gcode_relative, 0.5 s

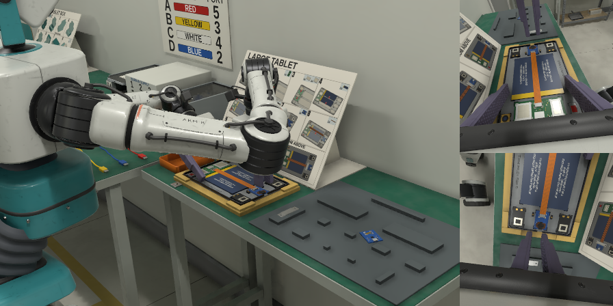R 483 -254 57, 0 0 -100, 99 -15 0, 19. L 517 -79 27, -13 -82 -56, -99 15 0, 120. Base. Camera -445 -1085 654, 65 65 -39, 69 -72 -7

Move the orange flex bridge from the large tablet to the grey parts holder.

T1 G91 G1 X23.4 Y101.9 Z-4.8
